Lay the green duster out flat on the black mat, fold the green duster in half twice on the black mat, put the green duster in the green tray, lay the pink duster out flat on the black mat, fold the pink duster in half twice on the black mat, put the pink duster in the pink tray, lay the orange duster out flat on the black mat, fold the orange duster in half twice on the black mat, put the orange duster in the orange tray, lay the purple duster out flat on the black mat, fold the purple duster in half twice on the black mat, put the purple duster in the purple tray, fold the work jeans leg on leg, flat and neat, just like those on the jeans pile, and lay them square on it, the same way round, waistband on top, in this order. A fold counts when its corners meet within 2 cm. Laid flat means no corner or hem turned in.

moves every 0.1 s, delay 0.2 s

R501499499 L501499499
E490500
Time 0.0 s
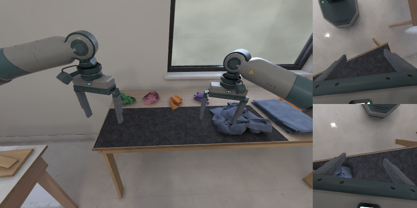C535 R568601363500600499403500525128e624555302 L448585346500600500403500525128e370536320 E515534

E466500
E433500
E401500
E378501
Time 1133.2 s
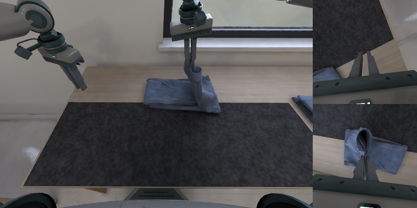C552 R531585366522598500402522500007e593513329 L420598347500600500406500534016e354534294 E500552

R464518498501500494500
R465521498501500494500
R465523498501500493500
R467523499500500493500e448512511
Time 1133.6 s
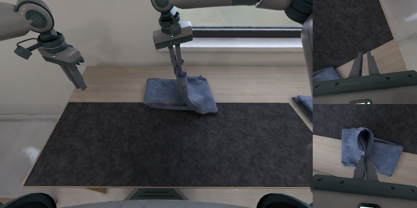C552 R520591365528596500404528500007e579515334 L420598347500600500406500534016e354534294 E500552

R468524499500500493500
R469524499500500493500
R470526498501500493500
R472528498501500493500
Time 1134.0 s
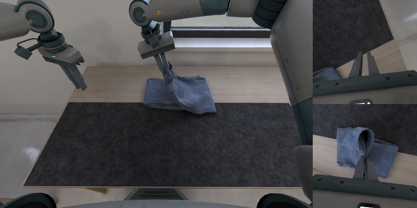C552 R509599365536593500407536500007e563519337 L420598347500600500406500534016e354534294 E500552

R473530498501500493500
R476532499500500493500
R477534499500499493500
R479536499500499493500
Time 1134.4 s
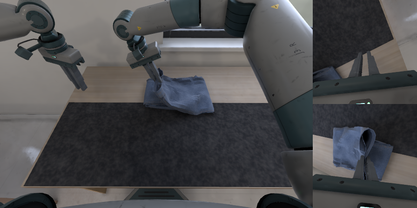C552 R500609365543590500410543500007e549526338 L420598347500600500406500534016e354534294 E500552

R481536499501500493500
R485531499501500494500
R489523499501500495500
R494513499
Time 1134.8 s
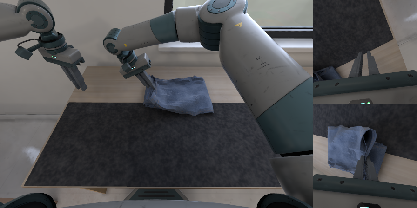C552 R493620365550586500414550500007e536536337 L420598347500600500406500534016e355534294 E500552

hold
hold
hold
R500499499
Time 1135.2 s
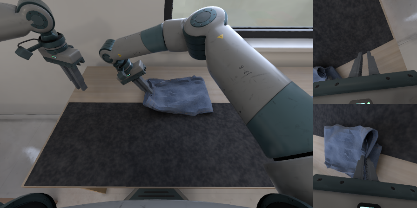C552 R491625365553585500415553500007e532539337 L420598347500600500406500534016e355534294 E500552

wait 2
R496500499500500499500
R492501498500500498500
R487504497500500495500
R484506497500500494500
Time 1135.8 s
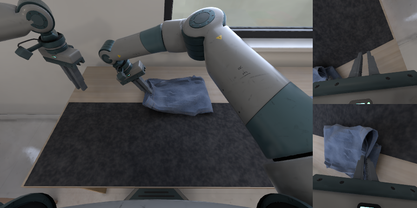C552 R490625365554584500416554500007e530539336 L420598347500600500406500534016e354534294 E500552

R482510497500500494500
R484513497500500494500
R489512498
R493510498501500497500
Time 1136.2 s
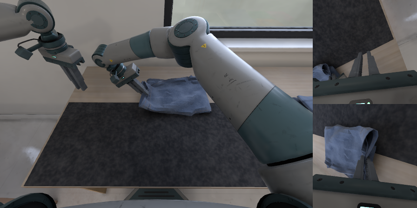C552 R485628364559581500419559500007e521545333 L420598347500600500406500534016e355534294 E500552

hold
hold
hold
hold
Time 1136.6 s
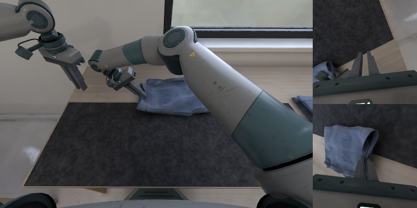C552 R483631364562579500421562500007e516548332 L420598347500600500406500534016e355534294 E500552

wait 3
R499499499500500502515
R497497500500500504500
hold
R499497500
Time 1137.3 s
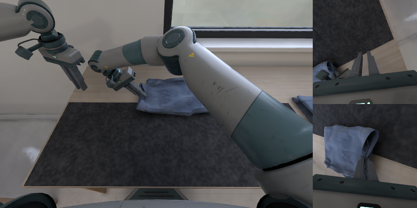C552 R483631364561579500421561500022e517547332 L420598347500600500406500534016e355534294 E500552

hold
hold
hold
hold
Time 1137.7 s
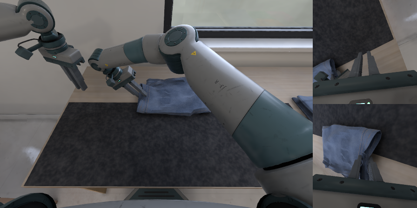C552 R482631365559581500419559500022e517547332 L421598347500600500406500534016e355534294 E500552

R497499499500500505500
R492499499500500510500
R483497499500500516500
R477494499500500520500
R477484499500500522500
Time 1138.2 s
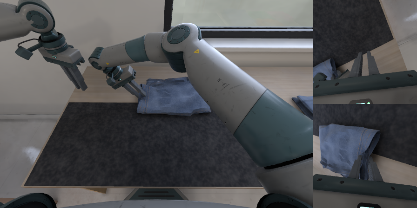C552 R480631365552585500415552500022e521545333 L421598347500600500406500534016e355534294 E500552

R482474498500500522500
R490462496500500520500e539471509
R498454494500501517500
R510452493500504514500
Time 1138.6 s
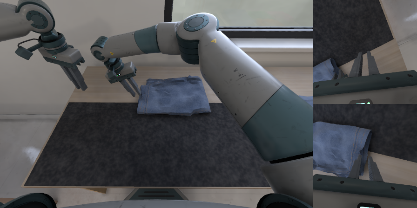C552 R473624364532595500405532500022e531539337 L421598347500600500406500534016e355534294 E500552

R521456491500507512500
R533463490500510510500
R542470488501511508500
R548475488501510507500
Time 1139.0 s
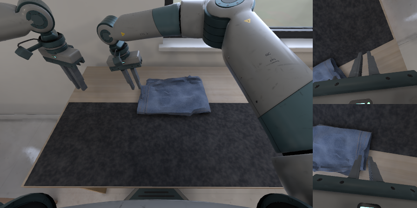C552 R478610362518598500402518506022e548529338 L420598347500600500406500534016e355534294 E500552

R552479488500509505500
R552482489500509505500
R552486491500509505500e560491491
R551488491500508505500
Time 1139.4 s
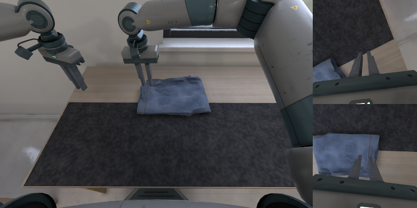C552 R492603359511599500402511516022e568524338 L420598347500600500406500534016e354534294 E500552

R551490491500508504500
R551491491500508504500
R553491491500509504500
R554494492500509505500
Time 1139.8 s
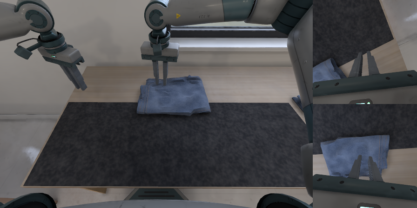C552 R508600357505600499403505525022e587521334 L420598347500600500406500534016e354534294 E500552

R554496492500510504500e557502477
R555497492500511503500
R555496493500513501500
R555496495500514500500
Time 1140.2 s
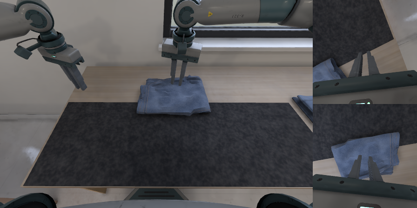C552 R525598355500600500406500535022e606521327 L420598347500600500406500534016e354534294 E500552

R555496497500515500500
R555498496500515500500e542503473
R555499495500514500500
R555499495500514500500
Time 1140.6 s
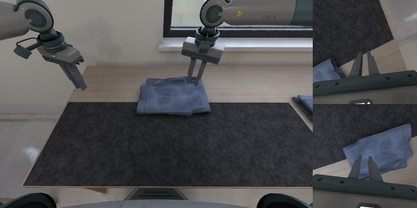C552 R542597355500600500413500550022e621522319 L420598347500600500406500534016e354534294 E500552

R555499497500514500500
R554499498500514500500
R554499498499514499500e531506471
R553499498499514499500
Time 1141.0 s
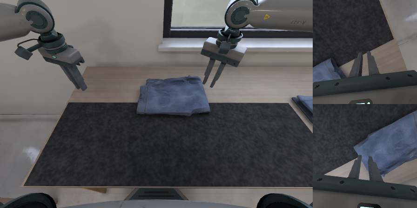C552 R559597354499600500422499562022e633525309 L420598347500600500406500534016e354535294 E500552

R551498497500514499500
R544498498500512500500
R534498499500509500500
R521499499
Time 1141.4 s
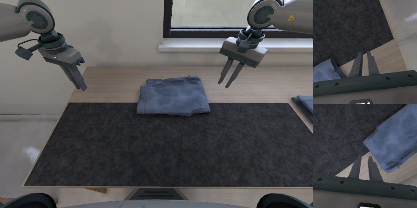C552 R575597354499600500432500573022e643527299 L420599347500600500406500534016e354535294 E500552

hold
R504499499500501499500
hold
hold
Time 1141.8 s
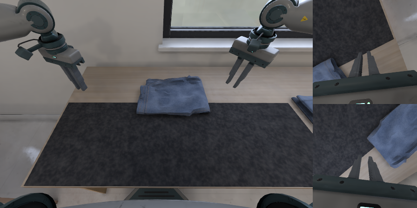C552 R580597354499600499435500576022e645528297 L420599347500600500406500534016e354535294 E500552

hold
R498504502501496502528 L510500503500498500540
R496509506502492504500 L520501508500497500540
R493515510503488507500 L534503513500495500538
R491520514504485509500 L545505516500493500500
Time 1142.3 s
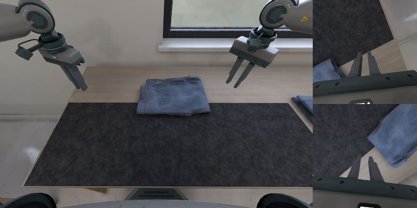C552 R580598355499600500434499575051e645529297 L421599348500600500406500533049e355534297 E500552

R489522516505482510500 L551508517500492500500
R487523517506481510500e501516502 L553510519500492500500
R487523517506481510500 L552512520501492500500e542500539
R486523516506481510500 L551514520501492500500
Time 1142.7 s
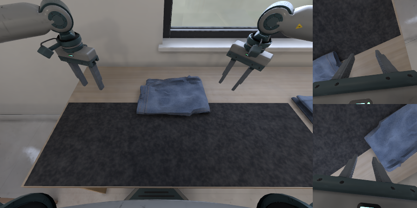C552 R577604359489599502423490563050e646534297 L434601353500600500404500526071e366534308 E500552

R486523516505481511500 L550516519501492500500
R485523515505481511500 L549519518501492499500
R486523515505481511500 L548520518501492499500
R486523515506480511500 L546522518500492499500e541510527
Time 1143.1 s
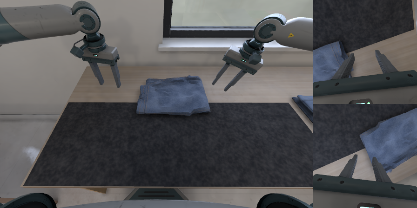C552 R573611364477597504413478545050e646539298 L451605360499600500402499518071e379534320 E500552

R486522515506481510500 L547523518500492495500
R485522514506481510500 L547525519500492491500
R484522514506481510500 L546530518500492487500
R484521514505481510500 L542534517500493485500
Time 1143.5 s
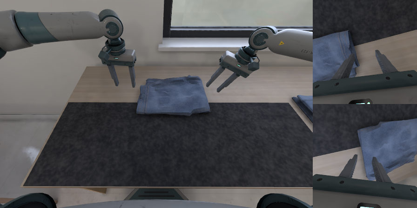C552 R568618369466594503409466524050e645546300 L465612366501600500400501509071e390538328 E500552

R487517512504484509500 L534531514500494486500
R490512509504488507500 L525524510501495489500
R494507505 L515514505501497492500
hold
